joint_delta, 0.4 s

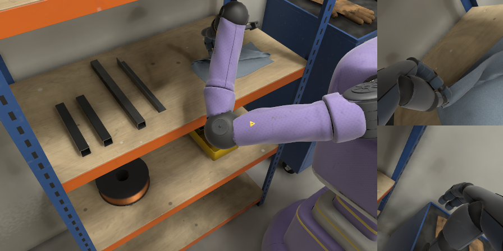R joints 128 24 -78 77 -102 101 -122, 583 -144 1241, 0 1 -100, 99 -14 0, 83, tips 17 -11 104, 26 92 107, 7 92 107. L joints 66 52 -32 112 57 -95 33, 551 307 1020, 1 0 -100, -100 10 -1, 0, tips 18 -39 105, 26 -42 106, 7 -42 106. Torso joints 275. Camera -102 840 1596, 56 -38 -74, -55 -83 0

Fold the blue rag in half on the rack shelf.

L493507502512493490527500t503472484i500518488m500510494
